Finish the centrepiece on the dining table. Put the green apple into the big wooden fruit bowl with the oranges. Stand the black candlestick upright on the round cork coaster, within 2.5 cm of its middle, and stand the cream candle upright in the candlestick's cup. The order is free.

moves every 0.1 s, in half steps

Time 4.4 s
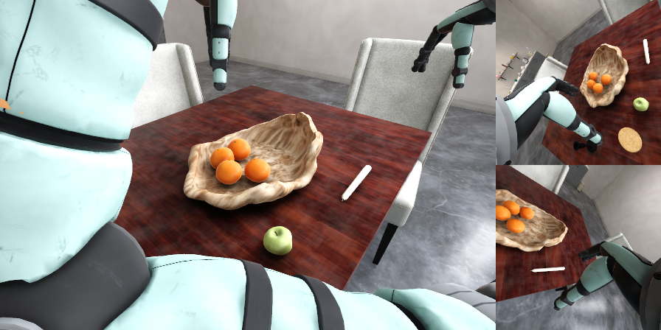C534 R583529364500600500492500600081t513490603i518589604m503589605e660492329 L494519329500600500507500400081t513510603i518411604m503410605e477535270

R502498497t500501500 L502496497
R503504502500498500500t500506501i500494501m500494500 L506504499500504500500
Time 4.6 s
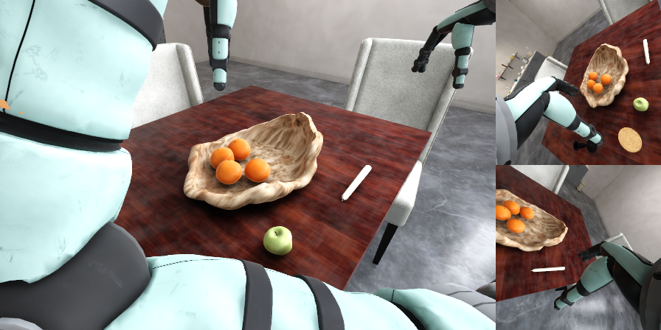C534 R583530364500600500491500600081t513491604i518589604m503589605e660492329 L494519329500600500507500400081t513510603i518411604m503410605e477535270

R505516514500494500500t500511501i500489501m500488500 L510518503500510500500
R505536526500488500500t500515501i500488501m500488500 L517536508500518500500
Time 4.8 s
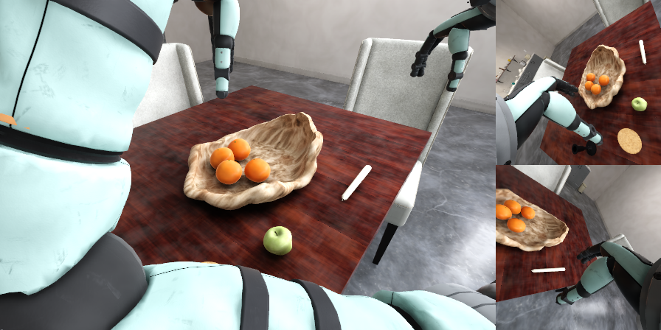C534 R583532366500600500488500599070t513498605i518580606m503581605e660493330 L496523330500600499502499400081t513510603i518411604m503410605e477537270

R506554539500482500500t500512500i500489500m500488500 L522552511500528500500
R507566548502478501500t500511500i500489500m500488500 L526562515500532500500
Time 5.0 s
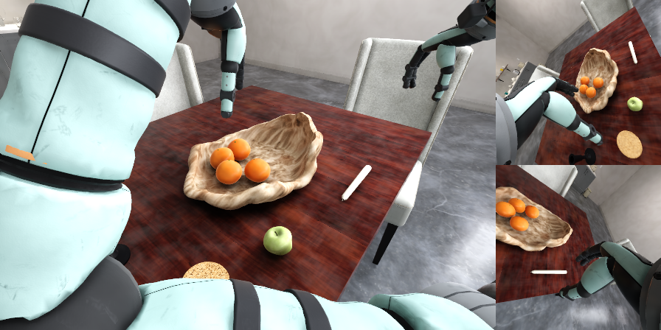C534 R583539371500600500481500598055t513506605i518573606m503574605e662496335 L498529332500600499491499400081t513510603i518411604m503410605e476540268

R506572549502474501500t500505500i500491500m500490500 L529568514500534500500
R507574548500474500500t500505500i500496500m500495500 L530572513501536498500
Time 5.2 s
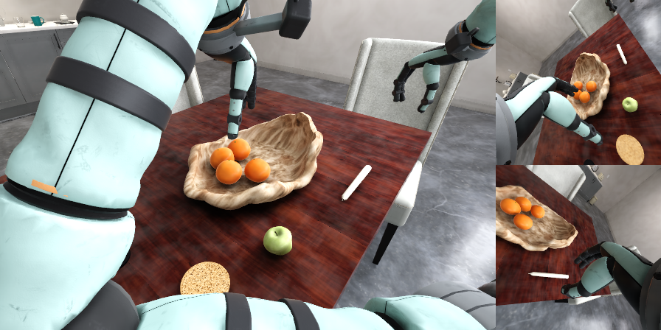C534 R583548377500600500471500596045t513510605i518568606m503567605e665501340 L501538334499600499477499403081t513510603i518411604m503410605e475545267

R508574549499474502500t500504500i500498500m500499500 L529572514501536498500
R508574549500474503500t501518497i500490498m500495499 L528570516500536500500
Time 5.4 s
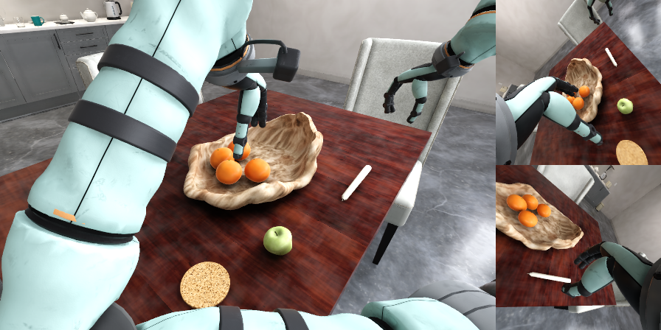C534 R584557382500600499461501592042t513513605i518566606m503567605e667507345 L504546336499600499464499407081t513510603i518411604m503410605e474550265

R510574547502474501500t500501500i500498500m500499500 L528568516500536500500
R511574546500476500500t500497500i500501500 L526568515501536498500
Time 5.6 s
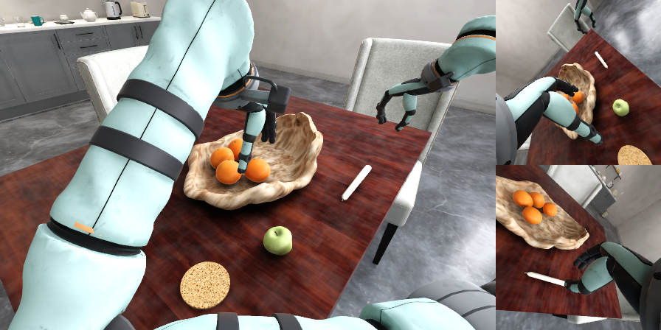C534 R585565388500600500452500588033t513518604i518563605m503565605e669513349 L507554338499600499452499412081t513510603i518411604m503410605e473553265

R510574547500476500500 L524570515501536498500
R508576549502474501500 L522572514500536500500
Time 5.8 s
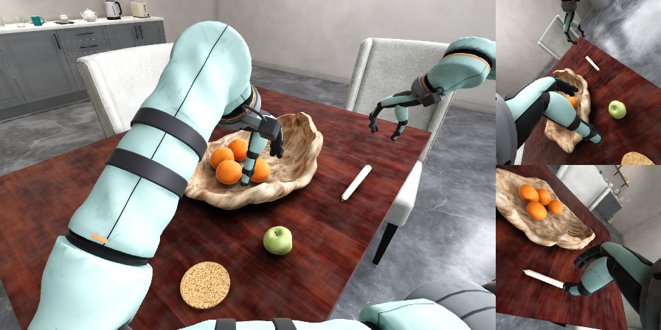C534 R586574393501600499444501583039t513514604i518565605m503566605e670520353 L509562340499600500440499420081t513510603i518411604m503410605e473557265

R508576549500474503500 L525572514500536500500
R510574547500474503500 L528572513500536500500
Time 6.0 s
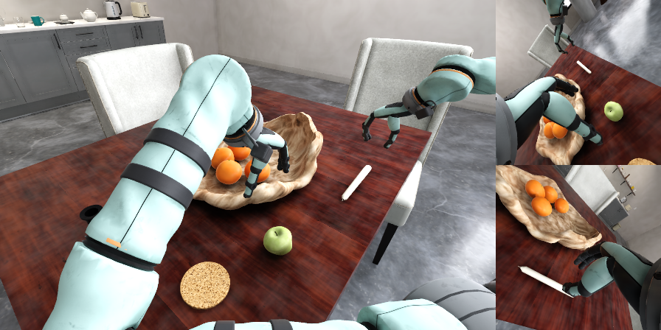C534 R586583399500600499436501577040t513513604i518565605m503566605e672527356 L512571342499600500429499429081t513510603i518411604m503410605e473560266

R508574546502476501500 L528570513500536500500
R504578541502480501500 L528570516501536498500
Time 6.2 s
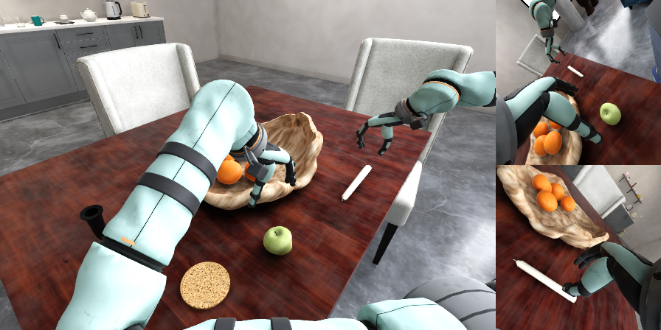C534 R587592404500600499429500571040t513513604i518565605m503566605e672534358 L515579344499600499420499440081t513510603i518411604m503410605e473562268

R502582531500482500500 L528572516501536498500
R503580520502486501500 L525576514500530500500e501528526
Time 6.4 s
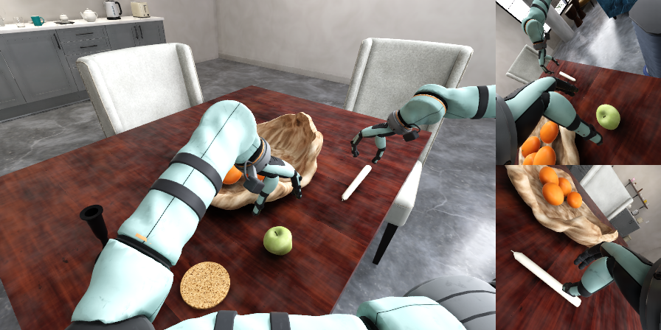C534 R587601408500600499425501566040t513513604i518565605m503566605e670541360 L518588346499600499413499451081t513510603i518411604m503410605e473564270

R506574512502494501500 L520580507502522501500
R505560506502498501500 L513568502502514501500
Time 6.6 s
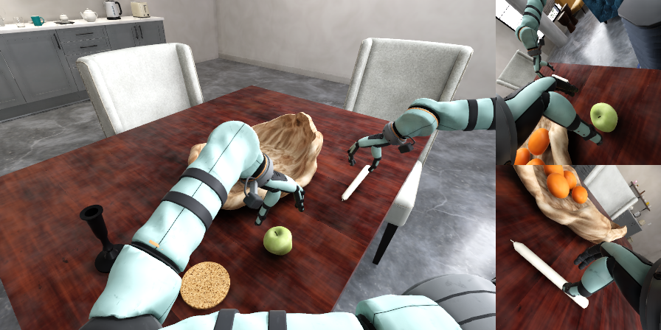C534 R587610409500600499424500565040t513513604i518565605m503566605e670547361 L519597347499600500409499458081t513510603i518411604m503410605e473568272

R503540500 L506548499
R502520497500500500500 L501526498
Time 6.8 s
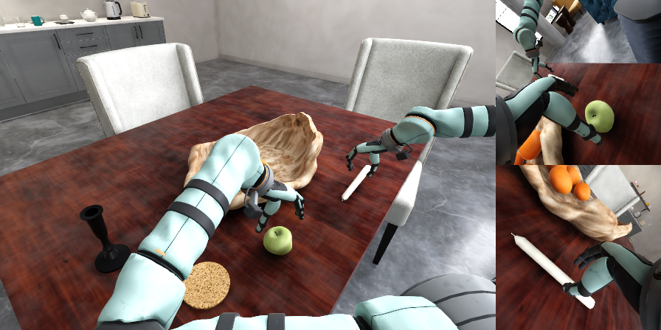C534 R587614409500600500423500564040t513513604i518565605m503566605e670550361 L520602347499600500409499459081t513510603i518411604m503410605e474572273

L501508498
hold
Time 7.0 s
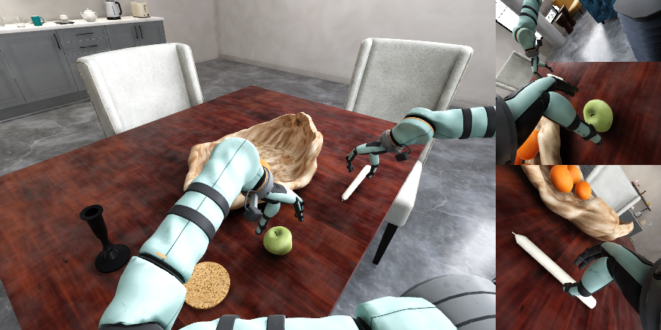C534 R587614409500600500423500564040t513513604i518565605m503566605e669551361 L520603347499600500409499459081t513510603i518411604m503410605e474573272

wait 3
R502496497 L502494497
R504494495 L504492495
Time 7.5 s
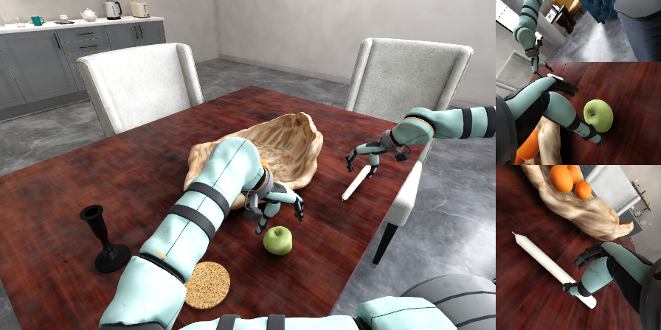C534 R587614409500600500423500564040t513513604i518565605m503566605e669551361 L520603347499600500409499459081t513510603i518411604m503410605e474573272

hold
hold
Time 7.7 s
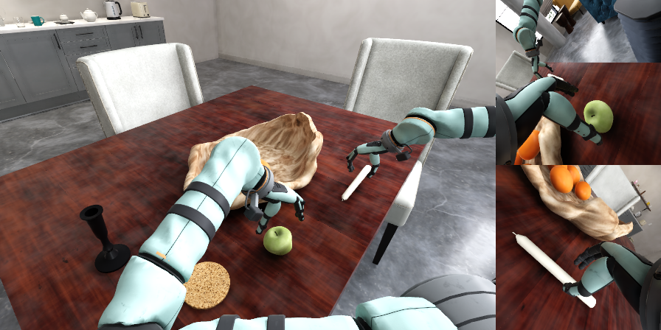C534 R588613409500600500424500564040t513513604i518565605m503566605e670550361 L520602347499600500409499459081t513510603i518411604m503410605e474572272

hold
L501514498
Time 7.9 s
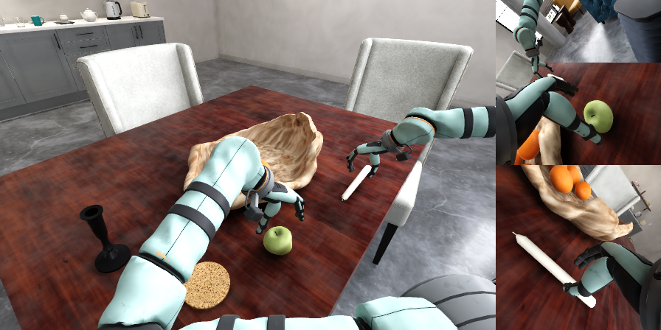C534 R588614409500600500424500564040t513513604i518565605m503566605e670551361 L520603347499600500409499459081t513510603i518411604m503410605e474572272

L501534498
L500550500
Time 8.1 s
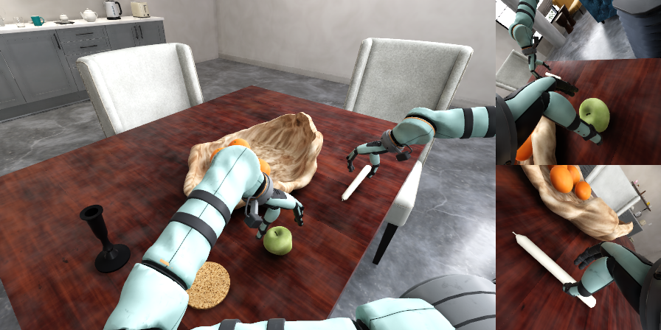C534 R588614409500600500424500564040t513513604i518565605m503566605e670551361 L520608347499600500409499459081t513510603i518411604m503410605e474575272

L500560500
L501552498
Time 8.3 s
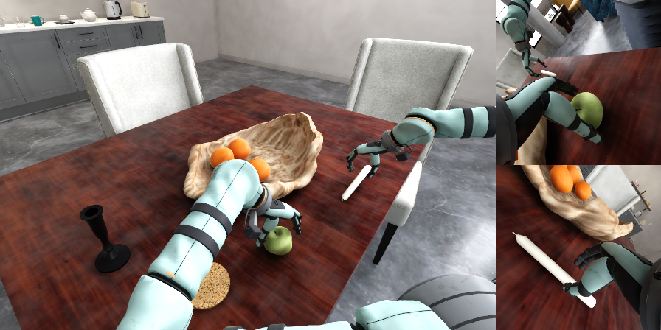C534 R588614409500600500424500564040t513513604i518565605m503566605e670551361 L520615347500600500409499459081t513510603i518411604m503410605e475579271

L502538497
L502518497
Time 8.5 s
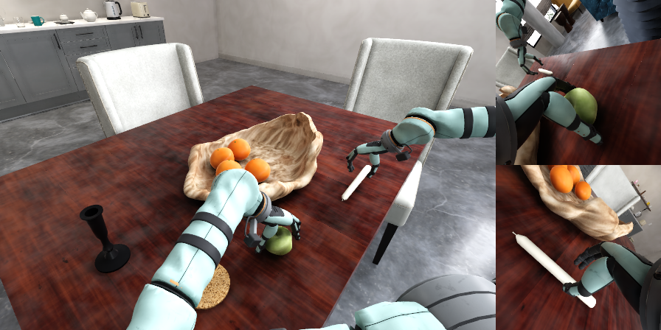C534 R588614409500600500424500564040t513513604i518565605m503566605e670550361 L520619347499600500409499459081t513510603i518411604m503410605e476582271

L501502498
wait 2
Lt500495501i500505501m500505500
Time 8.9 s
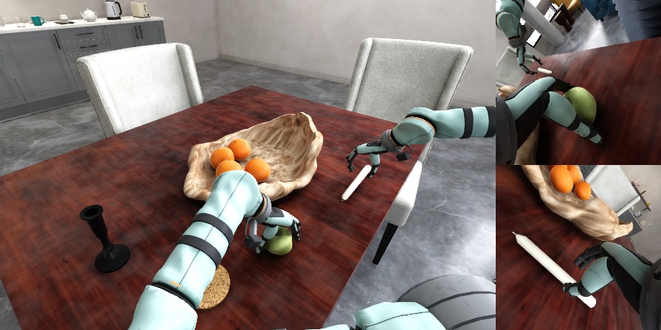C534 R588614409500600500424500564040t513513604i518565605m503566605e670550361 L520619347499600500409499459081t513510603i518411604m503410605e476583271

hold
Lt500496501i500506501m500505500
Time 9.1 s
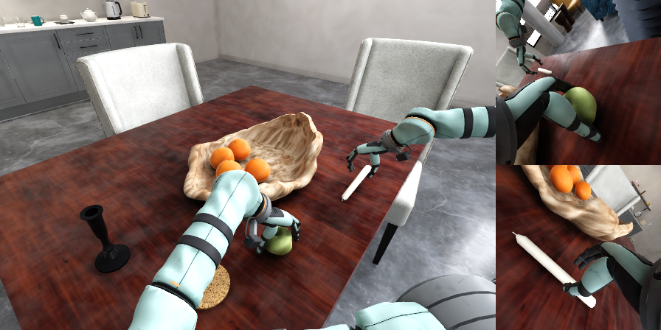C534 R588614409500600500424500564040t513513604i518565605m503566605e670551361 L520619347499600500409499459079t513507604i518415605m503414605e476583271

Lt500494500i500505500m500505500
Li500505500m500505500
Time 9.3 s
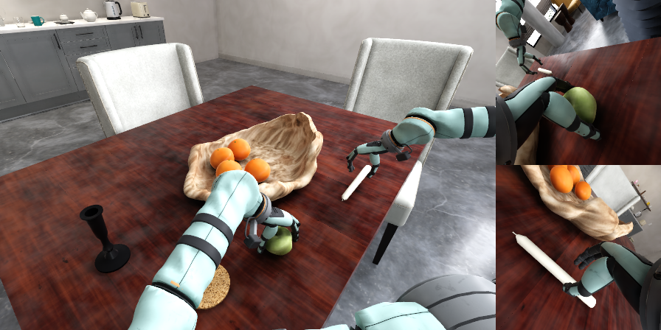C534 R588614409500600500424500564040t513513604i518565605m503566605e670551361 L520619347499600500409499459074t513504605i518419606m503417605e476583271

Lt500496500i500504500m500505500
Lt500495500i500504500m500505500
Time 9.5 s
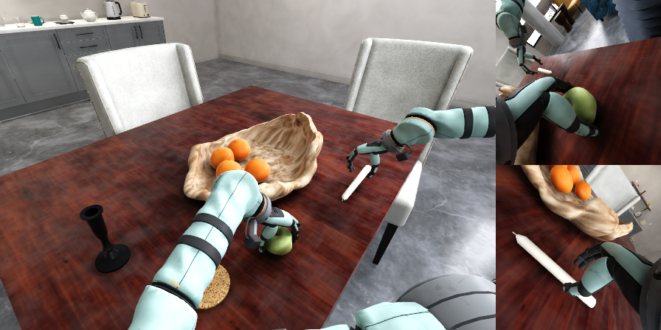C534 R588614409500600500424500564040t513513604i518565605m503566605e670551361 L520619347499600500409499459067t513501604i518421605m504420605e476583271

Lt500495500i500504500m500505500
Lt500495500i500504500m500505500
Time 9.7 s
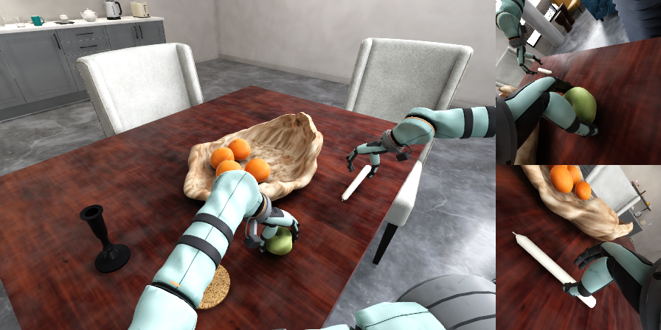C534 R588614409500600500424500564040t513513604i518565605m503566605e670551361 L520619347499600500409499459062t513498604i518424605m504423605e476583271

Lt500501500i500504500m500505500
Li500504500m500505500
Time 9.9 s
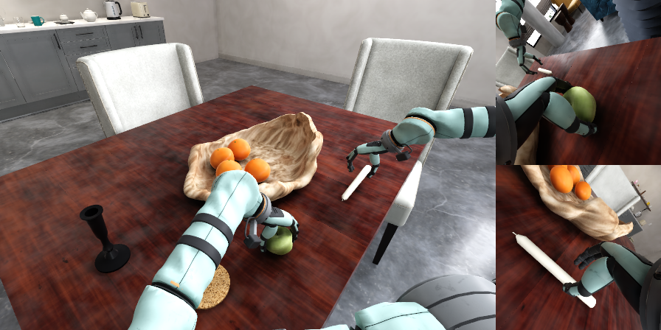C534 R588614409500600500424500564040t513513604i518565605m503566605e670551361 L520619347499600500409499459058t513497604i518426605m504426605e476583271

Li500499500m500505500
Lm500505500
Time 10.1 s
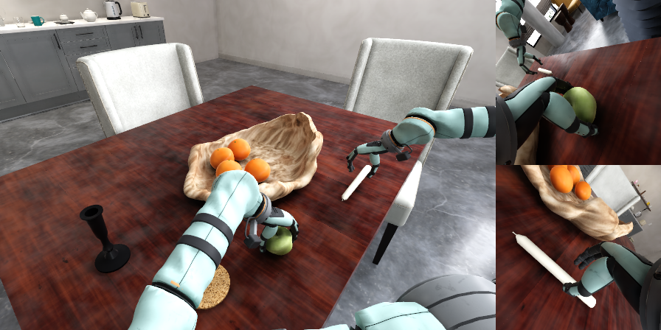C534 R588614409500600500424500564040t513513604i518565605m503566605e670551361 L520619347499600500409499459058t513499604i518427605m504429605e476583271

Li500499500m500505500
Lm500505500
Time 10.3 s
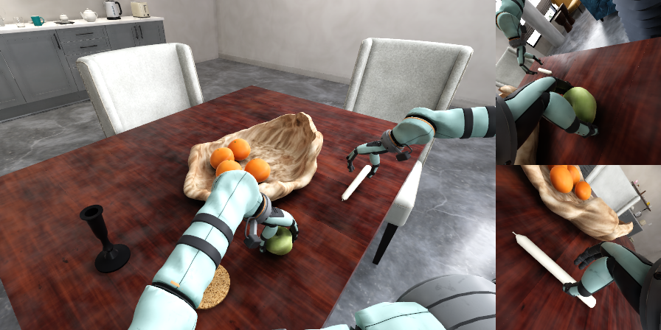C534 R588614409500600500424500564040t513513604i518565605m503566605e670551361 L520619347499600500409499459058t513499604i518426605m504432605e476583271

Lm500505500
Lt500494500i500503500m500501499
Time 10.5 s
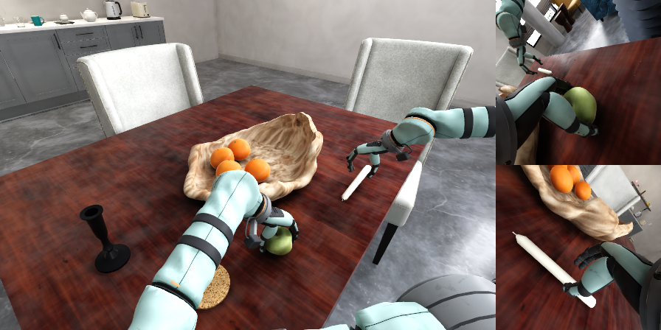C534 R588614409500600500424500564040t513513604i518565605m503566605e670551361 L520619347499600500409499459057t513499604i518426605m504434605e476583271

R501504498t500503500i500498500m500499500 Lt500488500i500507500m500502499
R501516498t501511499i500493499m500496499 Lt500483500i500509500m500504499
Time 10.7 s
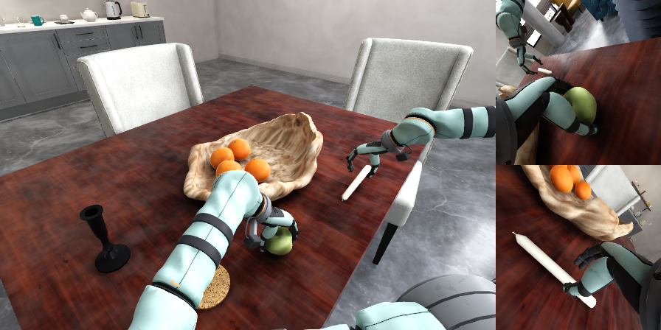C534 R588614409500600499424500564039t513514604i518565605m503566605e669551361 L520619347499600500409499459053t513496604i518428605m504433605e476583271

R501526498t500504500i500498500m500498500 Lt500486500i500508500
R501526498t500498500i500501500 Lt501485499i500511499m500509498
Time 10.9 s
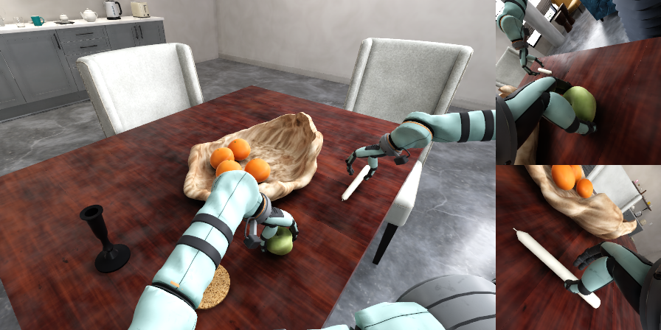C534 R587617409500600499424500564030t513520604i518561605m503563605e669553361 L520619347499600500409499459051t512494605i518428606m504433605e476583271

R501518498
R502508497
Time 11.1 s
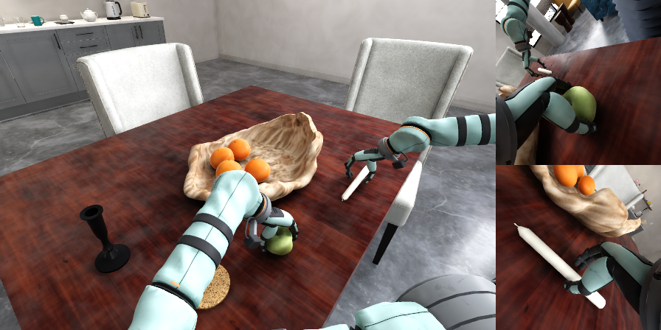C534 R587620409500600499424500564035t513516604i518563605m503564605e668554361 L520619347499600500409499459050t513494604i518429605m503434605e476583271

hold
hold
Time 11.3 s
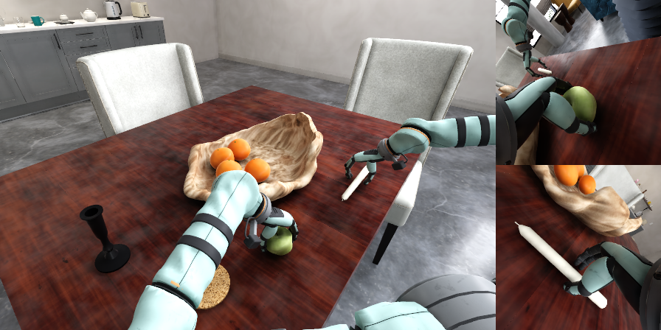C534 R587620409500600499424500564036t513515604i518564605m503564605e669555361 L520619347499600500409499459050t513495604i518429605m503435605e476583271

hold
R501496498t500505500i500496500m500495500
hold
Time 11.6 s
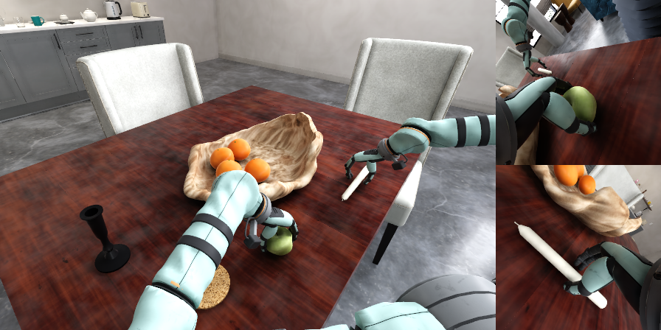C534 R587620409500600499424500564032t513517604i518562605m503561605e669555361 L520619347499600500409499459050t513495604i518429605m503435605e476583271

Ri500496500m500495500
Rt500503500i500496500m500495500
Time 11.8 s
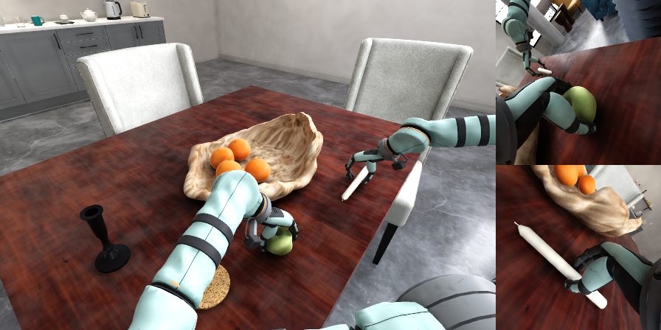C534 R587620409500600499424500564027t513519604i518559605m503558605e668555361 L520619347499600500409499459050t513495604i518429605m503435605e476583271

Rt500503500i500496500m500495500
Rt500503500i500496500m500495500
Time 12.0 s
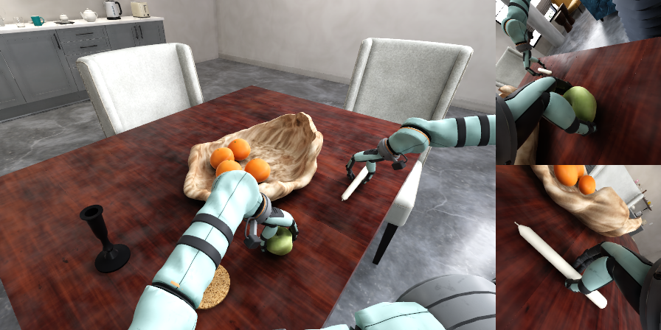C534 R587620409500600500424500564023t513521604i518557605m503555605e668555361 L520619347499600500409499459050t513495604i518429605m503435605e476583271

Rt500504500i500496500m500495500
Ri500496500m500495500
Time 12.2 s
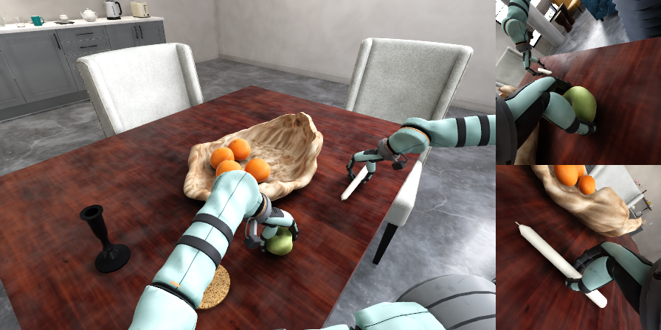C534 R587620409500600500424500564019t513522604i518554605m503553606e668555361 L520619347499600500409499459050t513495604i518429605m503435605e476583271

Rt500499500i500496500m500495500
Ri500496500m500500499
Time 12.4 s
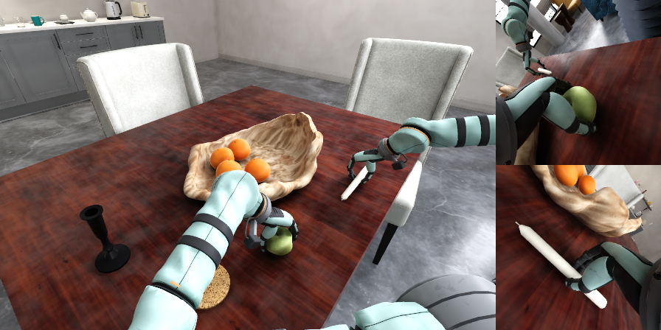C534 R587620409500600500423500564018t513521605i518552605m503551606e668555361 L520619347499600500409499459050t513495604i518429605m503435605e476583271

Ri500495500
Ri500495500
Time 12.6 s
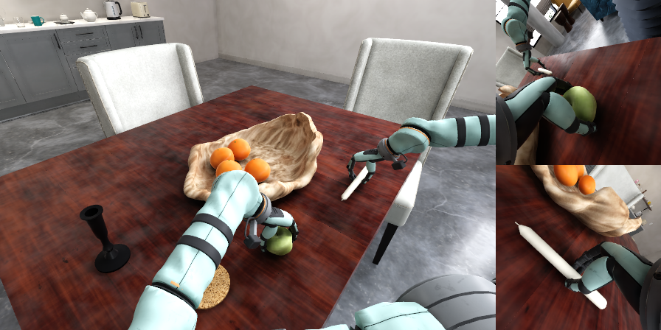C534 R587620409500600500424500564018t513520604i518550606m503552605e668555361 L520619347499600500409499459050t513495604i518429605m503435605e476583271

Rt500504500i500499500m500498500
Rt500509498i500498498m500496499
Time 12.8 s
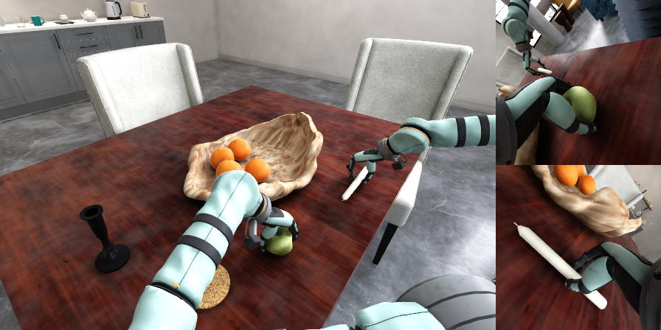C534 R587620409500600500424500564017t513521605i518550606m503551605e668555361 L520619347499600500409499459050t513495604i518429605m503435605e476583271

Rt501512497i500496497m500496499
Ri499495498
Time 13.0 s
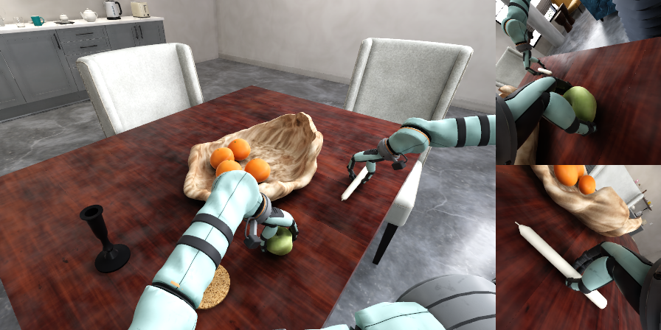C534 R587620409500600499424500564015t513523604i518550605m503551605e668555361 L520619347499600500409499459050t513495604i518429605m503435605e476583271

Ri499494498m500496499
Rt500509498
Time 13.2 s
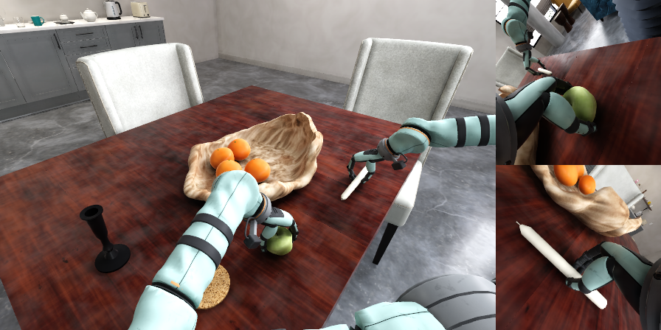C534 R587620409500600500423500564015t513523604i517551605m503551605e668555361 L520619347499600500409499459050t513495604i518429605m503435605e476583271

Ri500493498
hold
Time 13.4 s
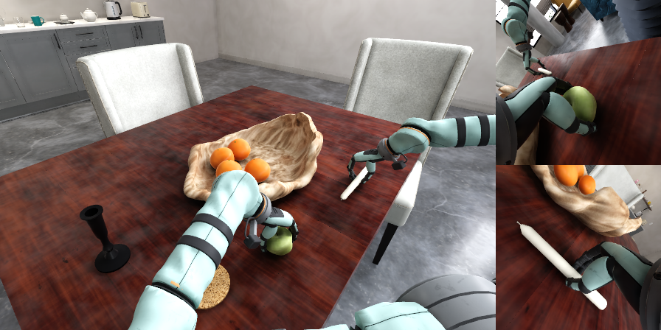C534 R587620409500600500423500564015t513523604i518550605m503550605e668555361 L520619347499600500409499459050t513495604i518429605m503435605e476583271

R502490497 L501488498
R502476497 L502470501
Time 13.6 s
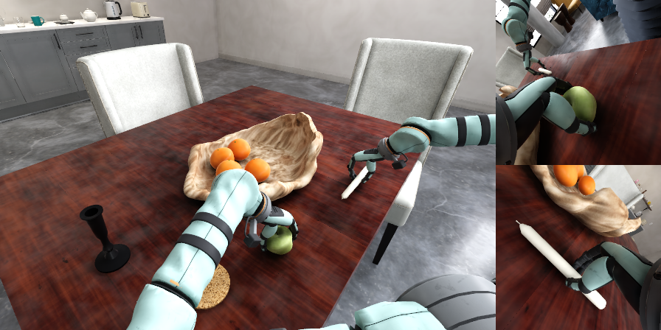C534 R587619409500600500424500564015t513522604i518550605m503550605e669554361 L520618347499600500409499459050t513495604i518429605m503435605e476582271

R501456496499500502500 L502446504e492476517
R499436492496500505500 L502420507
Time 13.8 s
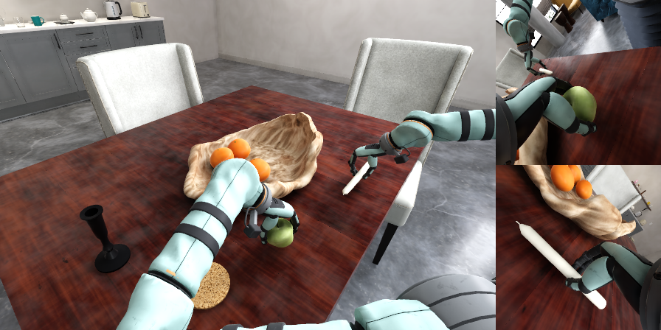C534 R587614409499600499424500564015t513522604i518550605m503550605e669552361 L520611348499600500409499459050t513495604i518429605m503435605e475580272

R498430489492502511500 L502404507
R495444484486504519500 L501398506
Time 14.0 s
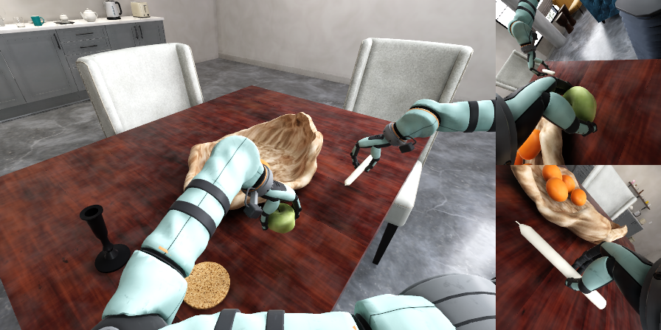C534 R586607407494600495424499565015t513522604i518550605m503550605e671549361 L520601349499600500409499459050t513495604i518429605m503435605e474573274

R493462480483506522500 L503400510498498499500
R494474481482506524500 L504404521500492497500
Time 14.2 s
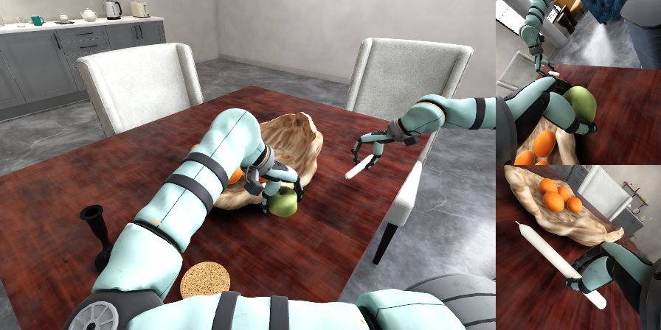C534 R585603405485598489426496567015t513522604i518550605m503550605e674549361 L520590351499600499410499457050t513495604i518429605m503435605e473565277

R496482482481506526500 L506412535501484498500
R496482479482506527500 L509424554498476499500e508428546
